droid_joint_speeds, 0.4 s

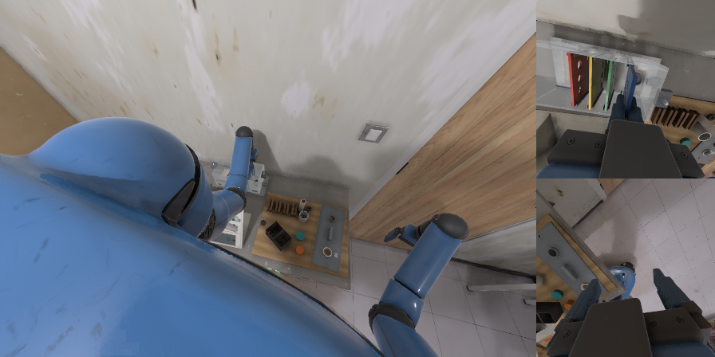R joints 4 20 92 0 -112 -4, 547 -251 216, 0 0 -100, 0 -100 0, 94. L joints 34 26 74 0 -101 -9, 506 504 176, 0 0 -100, 42 -91 0, 9. Torso joints 840. Base. Head 38 55. Camera 87 44 936, 45 35 -82, 62 -79 0

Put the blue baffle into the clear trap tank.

[0.00, 0.00, 0.00, 0.00, 0.00, 0.00, 0.00, 0.00, -0.01, -0.06, 0.00, 0.06, 0.00, 1.00, 0.000, 0.000, 0.000, 0.000, 0.00, 0.00]
